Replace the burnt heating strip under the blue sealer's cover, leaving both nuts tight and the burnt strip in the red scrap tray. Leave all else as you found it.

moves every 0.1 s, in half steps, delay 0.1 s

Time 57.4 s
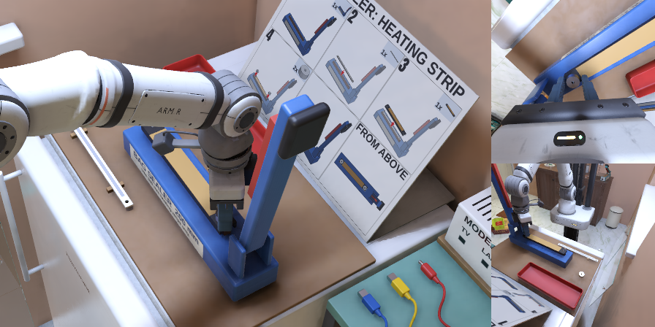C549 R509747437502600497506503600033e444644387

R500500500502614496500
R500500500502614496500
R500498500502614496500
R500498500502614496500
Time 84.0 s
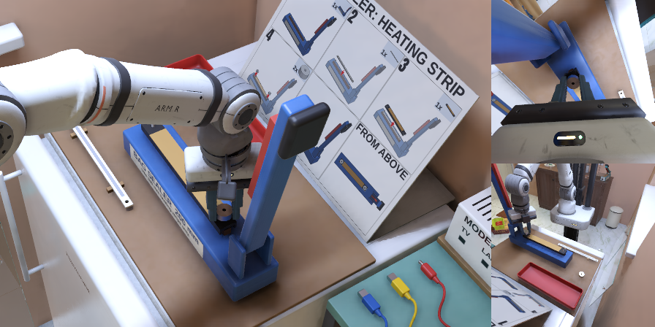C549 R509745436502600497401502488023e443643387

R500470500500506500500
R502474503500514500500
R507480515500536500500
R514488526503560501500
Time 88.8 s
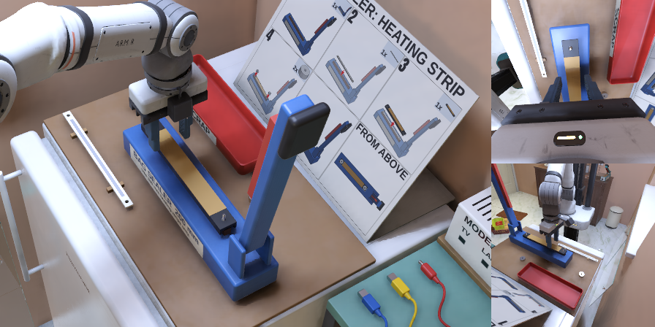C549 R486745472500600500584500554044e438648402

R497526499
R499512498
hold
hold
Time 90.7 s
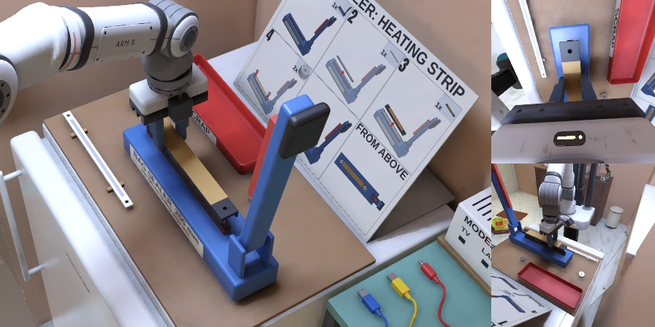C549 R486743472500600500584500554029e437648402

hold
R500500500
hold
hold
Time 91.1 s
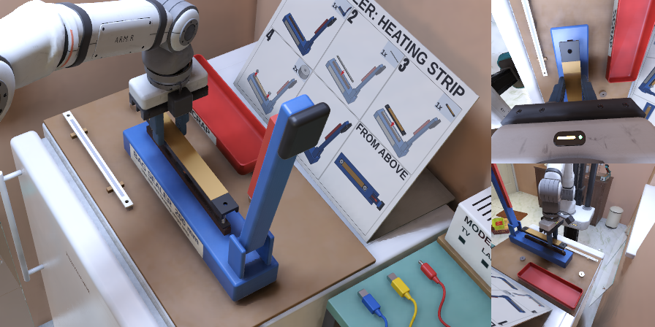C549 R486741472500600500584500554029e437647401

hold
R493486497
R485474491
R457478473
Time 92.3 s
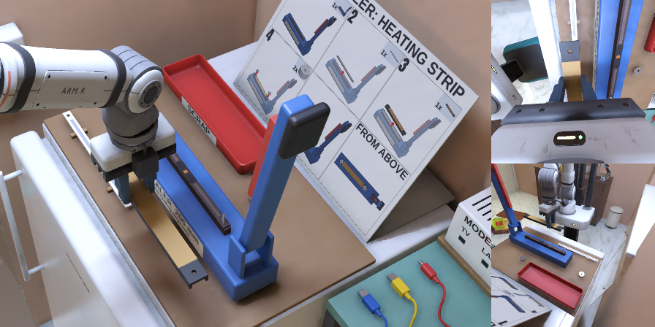C549 R477741439499600501584500554029e424635379

R520600476
R507598493
R502578496499502498500
R500552496
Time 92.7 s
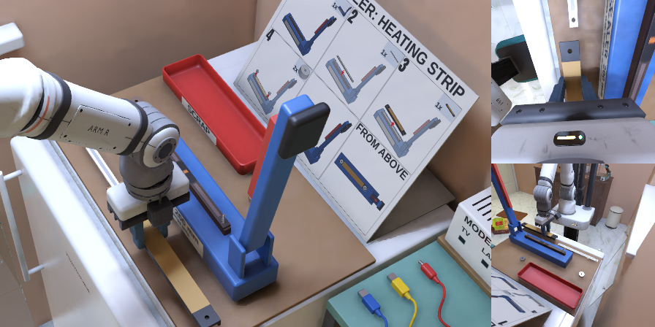C549 R481760434499600500584501554029e432638384

R499534498500500500515
R499516498
R500504500
hold
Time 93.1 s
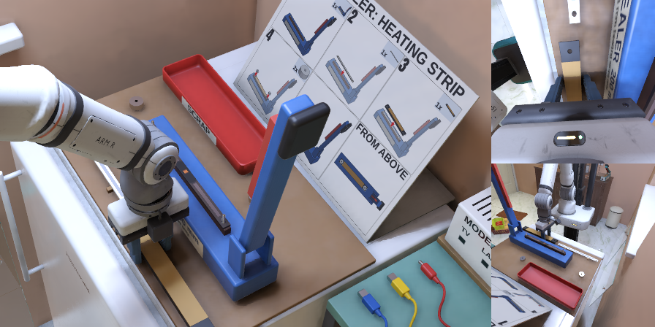C549 R481767434499600500585501553044e436641388

hold
hold
R500488500500500500484
R502472499
R502454499
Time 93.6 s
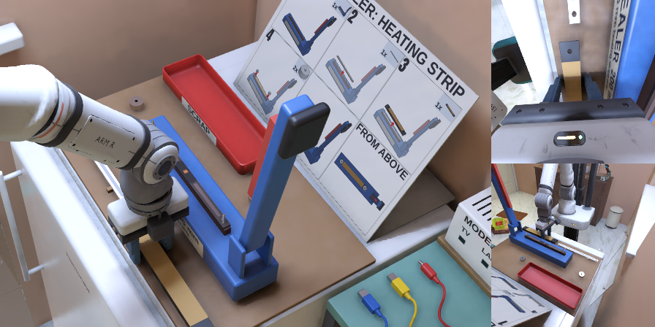C549 R481766434499600500585501553044e435641387

R500440500
R508424505
R522414512
R547426530
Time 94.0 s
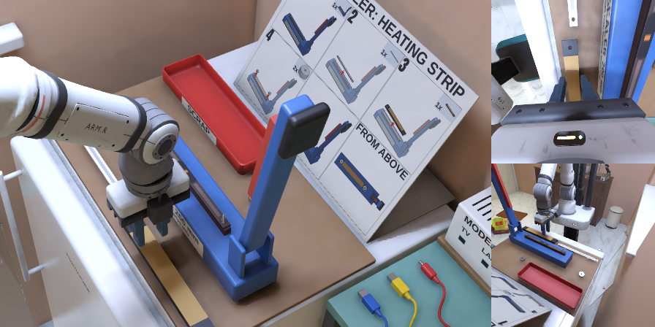C549 R481754434500600500585500553028e430638382

R568446545500500500500
R578470553
R574486550
R556494536
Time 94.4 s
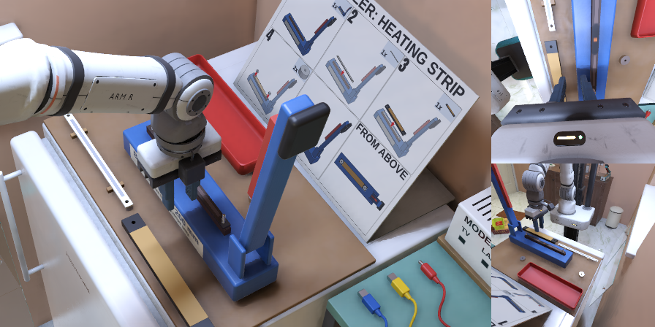C549 R494742442500600500585501553028e435640385

R535496523
R515496509
hold
hold
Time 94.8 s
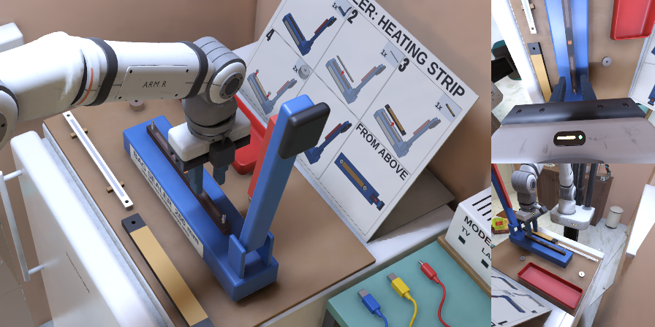C549 R502741447499600500585501553028e441643390

hold
hold
R501512497
R501526494500498500500
R500536496
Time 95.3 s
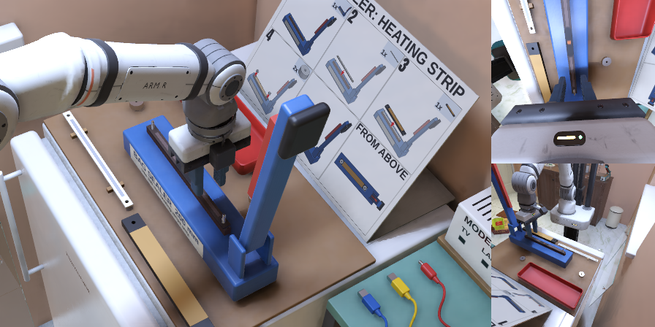C549 R502742447500600500585500553028e441643390

R500538500
R500534500
R500524500
R499510498
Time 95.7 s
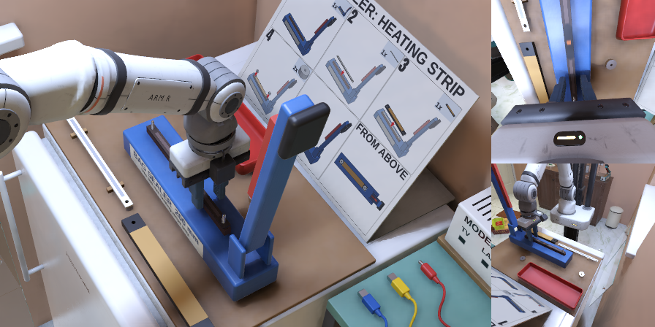C549 R502750447500600500584501554028e443645391

hold
R500500500
R500500500500500500472
hold
hold
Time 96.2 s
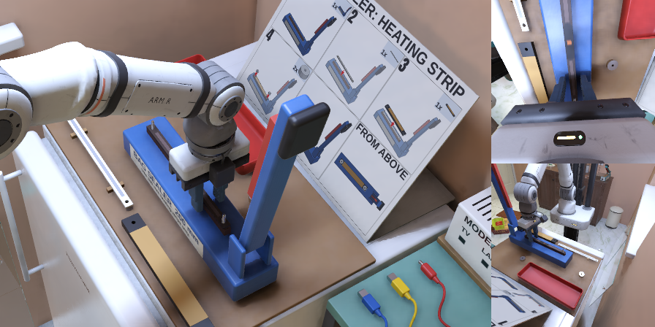C549 R502750447500600500584500554028e443645392

hold
hold
hold
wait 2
R500490500
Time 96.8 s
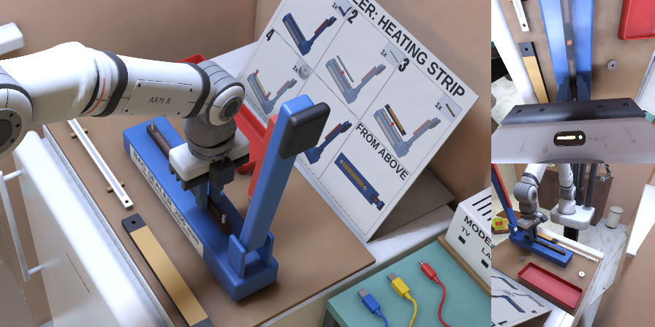C549 R502750447500600500584500554013e443645392

R500478500
R501468497
R501462497
R500466500
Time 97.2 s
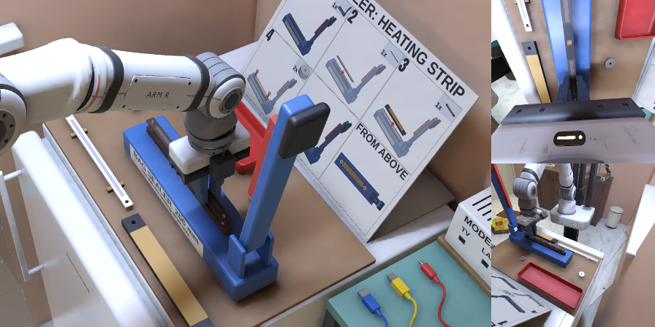C549 R502746446500600500584500554013e442644391

R500474500
R500486500
hold
hold
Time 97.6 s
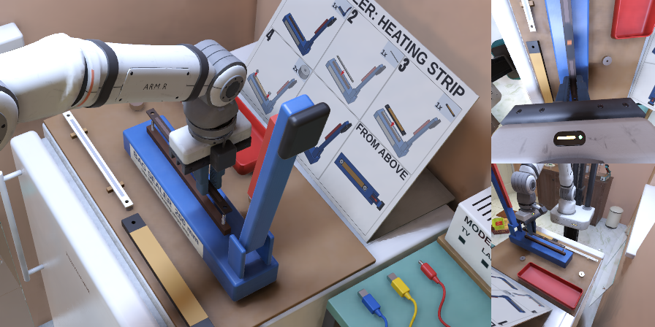C549 R502741446500600500584500554013e441643389

hold
R502498511
R505500527
R511502552
R518506574
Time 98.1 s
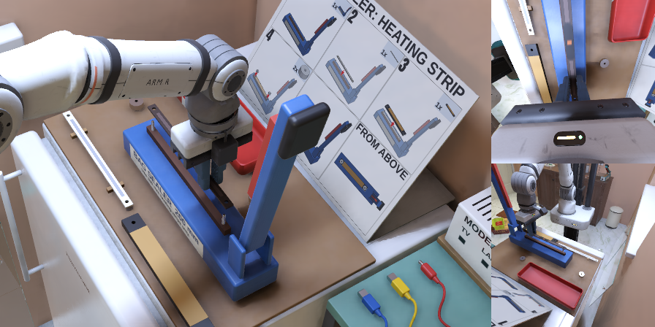C549 R503741450500600500584501554013e442644391

R523504589
R524502598502500499500
R522500599
R519502599
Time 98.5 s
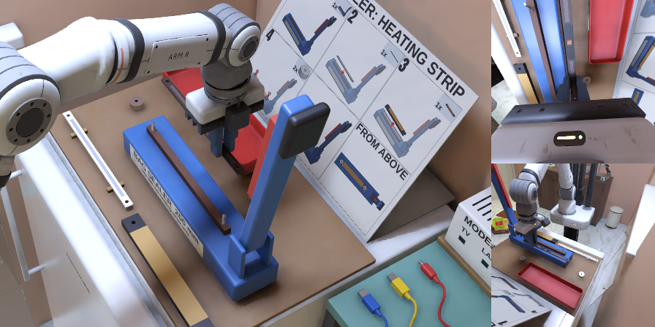C549 R508742469500600500584501554013e448652402

R522504599
R523510597
R519530580
R516550559
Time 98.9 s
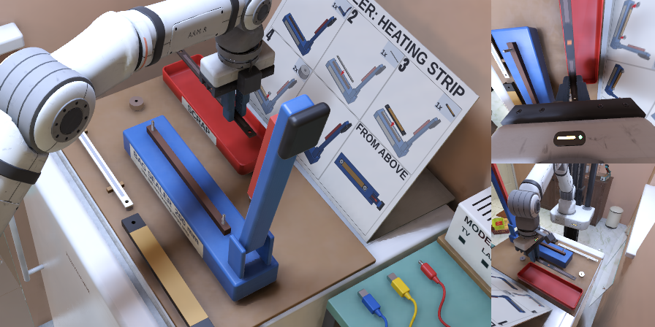C549 R512743489500600500584500554013e454667416

R509550532
R503536512
R500516500
R499506498
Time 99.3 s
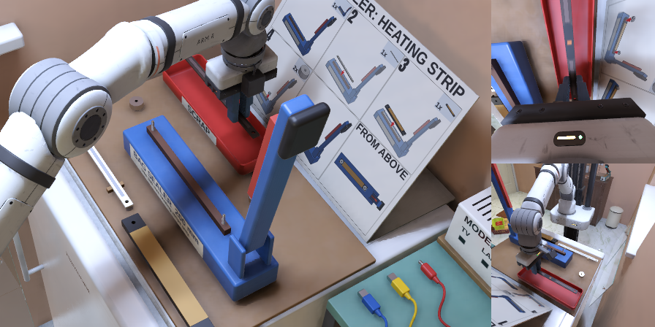C549 R514752495500600500584500554013e458677423

hold
hold
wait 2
R502514499
R502530499
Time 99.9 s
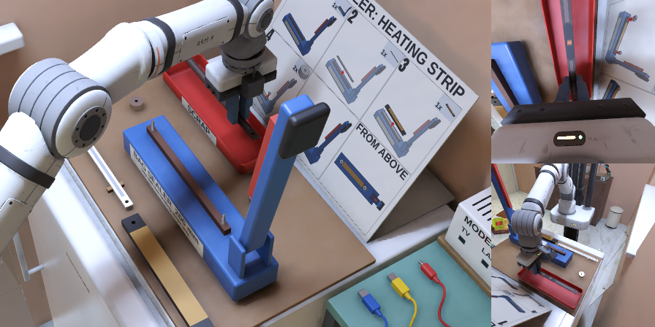C549 R514753495500600500584500554013e458677423

R502548499
R500552500
R499544498
R498530501500500500514
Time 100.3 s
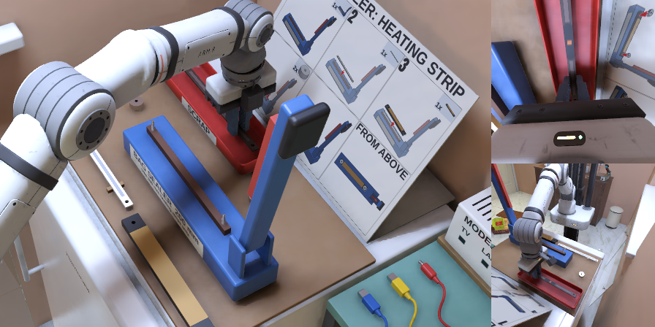C549 R514761495500600500584500554013e459679424

R498514501500500500513
hold
hold
hold
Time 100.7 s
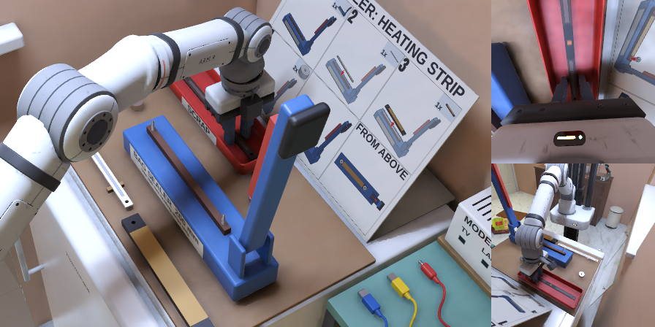C549 R514765495500600500584500554026e459681425

hold
R502484499
R502468499
R500454500500500500505
R496450505
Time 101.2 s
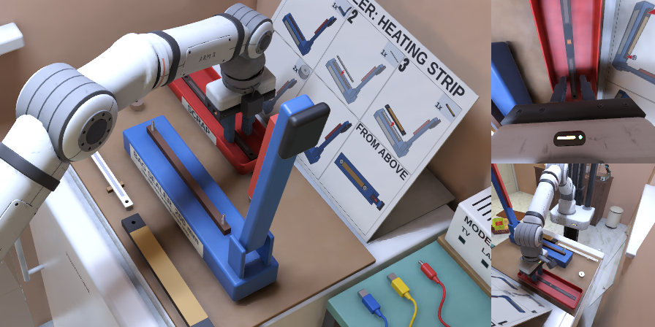C549 R514762495500600500584500554026e459680424

R483454525
R467466549
R449484572500500500497
R434500584
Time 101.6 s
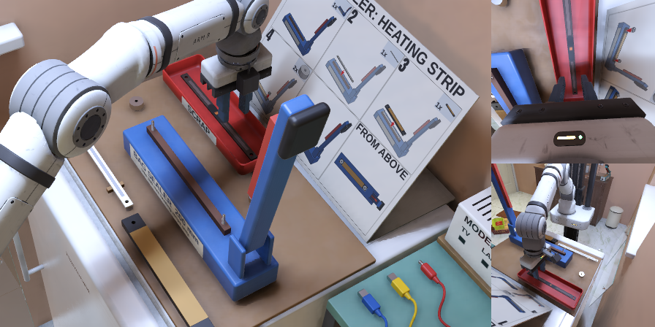C549 R511753500500600500584500554031e457680426

R416506574
R403506552
R393502513
R390500482
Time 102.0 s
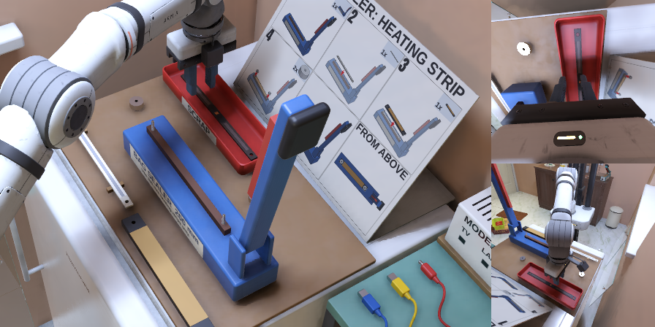C549 R495754515500600500584500554028e449685434

R394500455
R400498442
R401498437
R401500437
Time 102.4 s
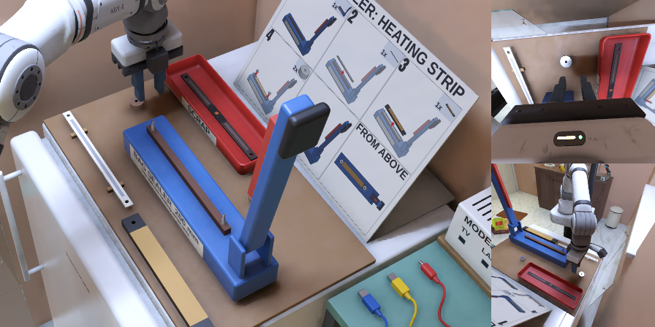C549 R473754508500600500584500554028e437667427

R403502440
R411502445
R433500457
R459498472
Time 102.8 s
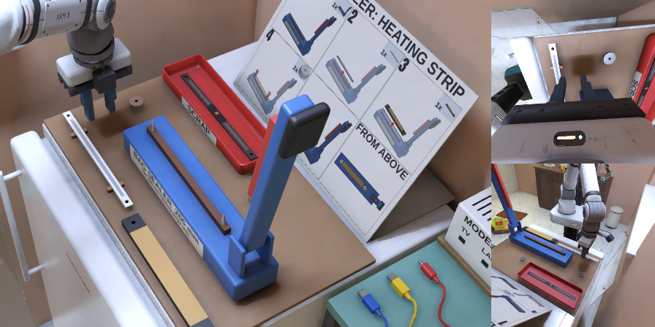C549 R453755495500600500584500554028e426654417

R483498487
hold
hold
R500500500
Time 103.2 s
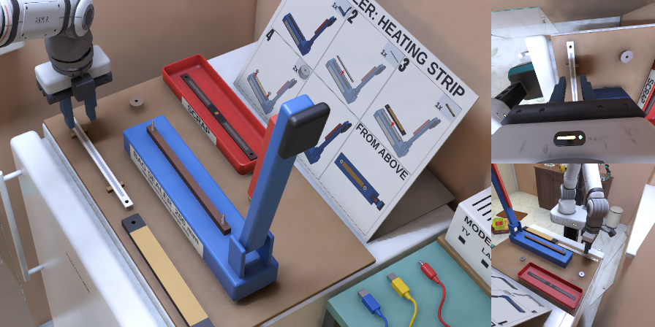C549 R447754492500600500584500554028e423651414

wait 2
R498512501
R497526499500502500500
R499540498
R499544498
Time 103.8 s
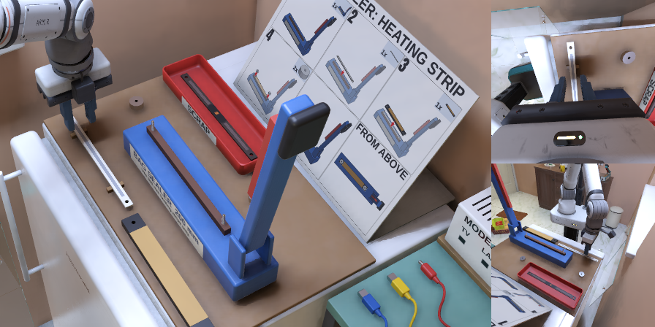C549 R447757492500600500584500554028e423652415

R499536498
R499524498
R499512498
hold
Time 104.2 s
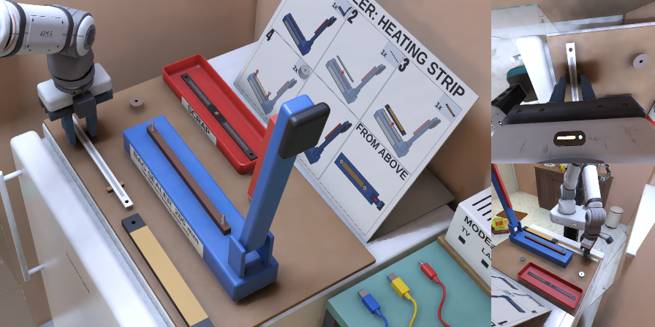C549 R447764491500600500585500553028e424654417

hold
R500498500500500500472
hold
hold
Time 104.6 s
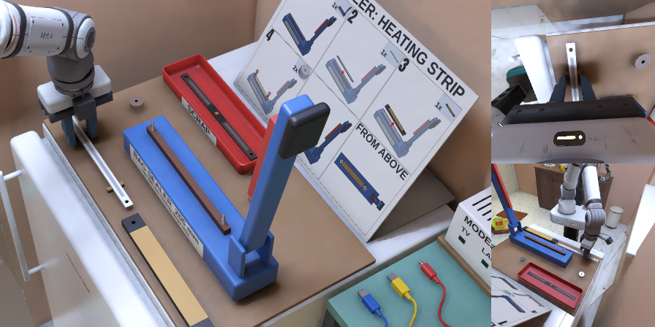C549 R447765491500600500585500553025e424654418

hold
hold
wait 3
R500486500
R503468501
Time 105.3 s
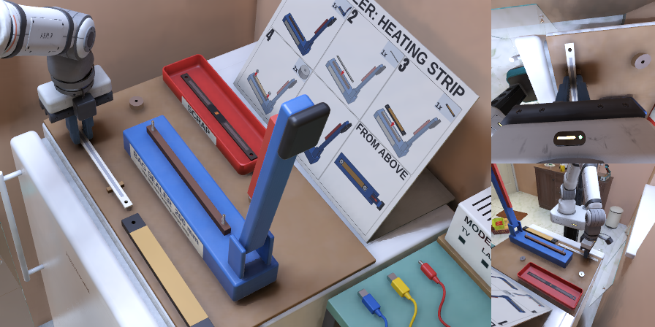C549 R447765491500600500585500553013e424654418

R511440495
R526424489
R552422477
R577436464
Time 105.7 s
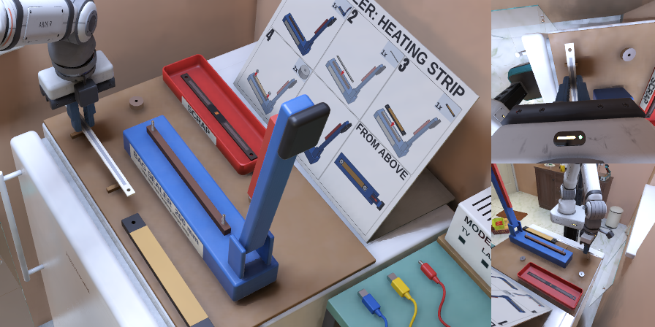C549 R449754490500600500585500553013e424650413

R593454456
R595464452
R597472451
R595474452
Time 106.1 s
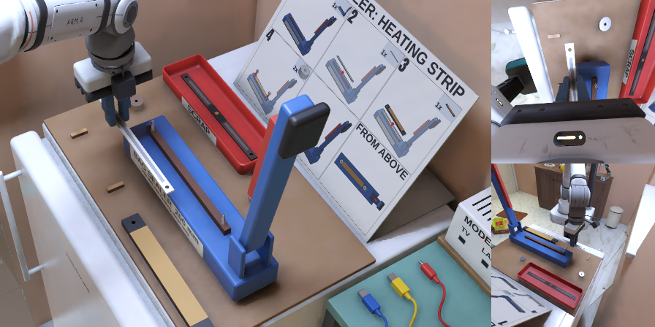C549 R467743482499600500585500553013e429647405

R584484457
R566496466
R539514480
R516526492
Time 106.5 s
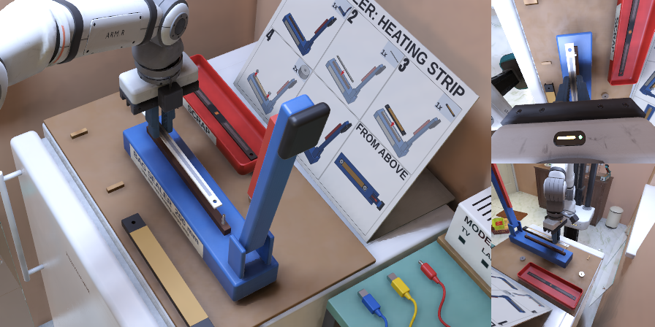C549 R484740473499600500585500553013e436647401

R502520499
hold
hold
hold
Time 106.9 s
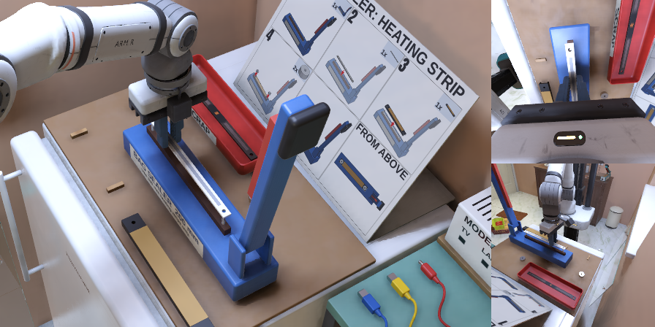C549 R486744472500600500585500553013e437648402

hold
R500500500
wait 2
R500500500
R502502499
R502504499
R500506500
R500508500
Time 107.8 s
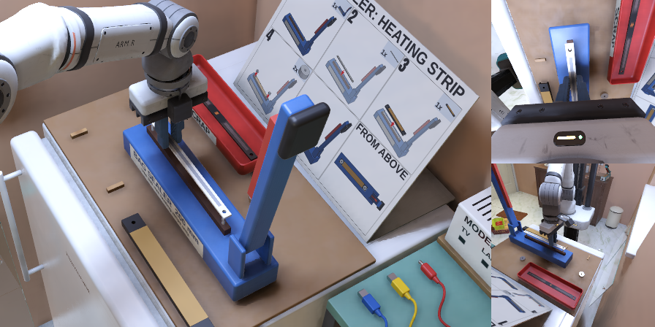C549 R486744472500600500585500553013e437648402

R500508500
R499508498
R499506498
hold
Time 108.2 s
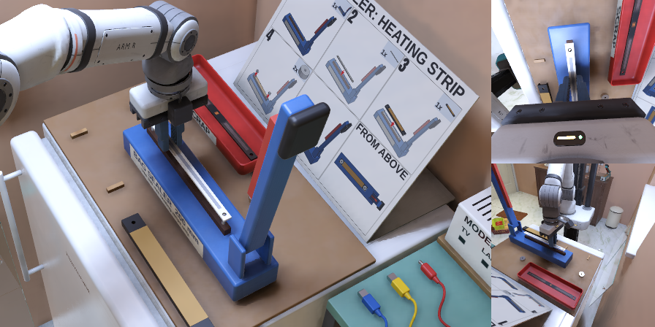C549 R486746472500600500585500553013e438648403

hold
hold
R499506498
R499514498
R500520500
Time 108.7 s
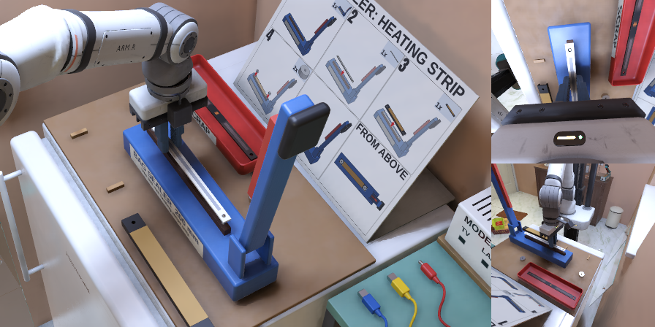C549 R486747472500600500585500553013e438648403

R498520501500500500515
R498512501
hold
hold
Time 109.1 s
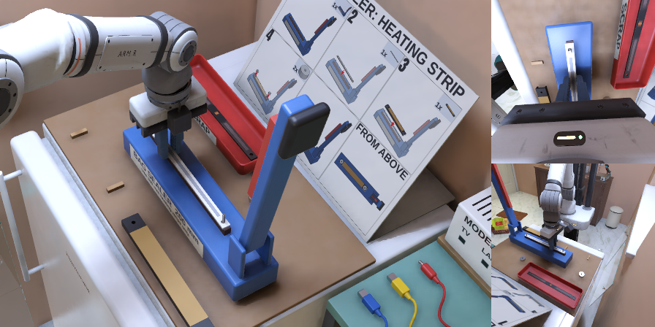C549 R486750472500600500585500553014e439649404

hold
hold
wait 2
R500488500500500500516
R501472497
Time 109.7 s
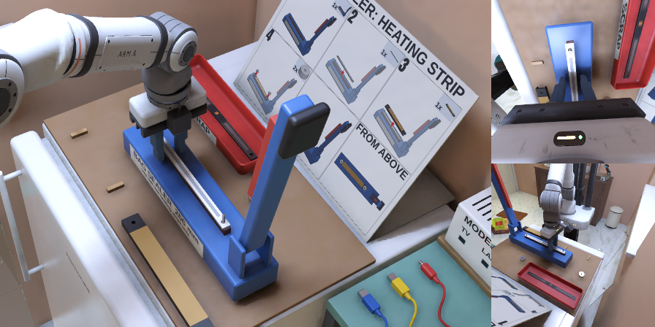C549 R486750472500600500585500553028e439649404

R498452485
R496442467
R494456433
R491478407
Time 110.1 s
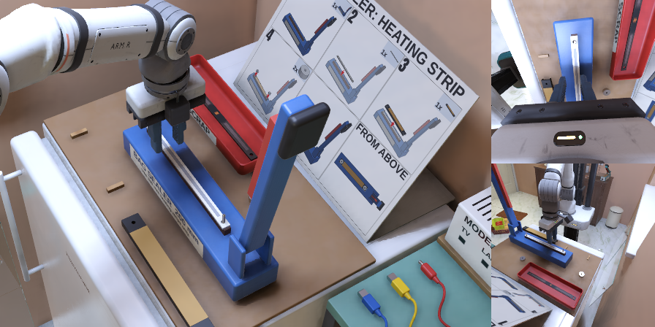C549 R485741467500600500585500553028e436646399

R488494394
R486500395
R486514398
R487532407
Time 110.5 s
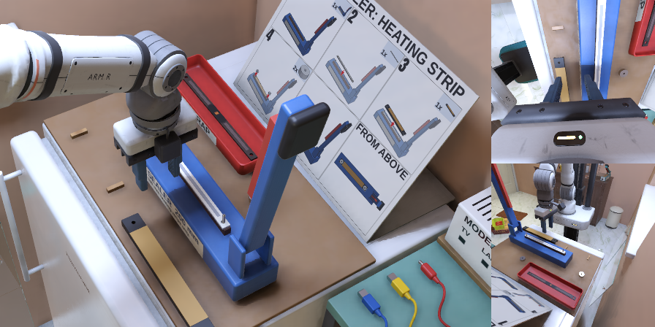C549 R483740446500600501585500553044e430638385

R489558434
R494574464
R498566485
R499542494
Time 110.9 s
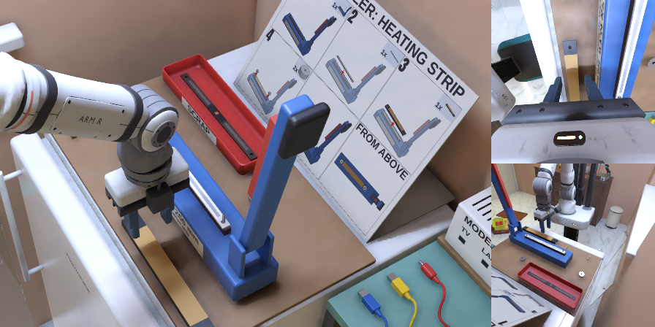C549 R481752434500600500585500553044e429637380

R499518498
R500506500
hold
hold
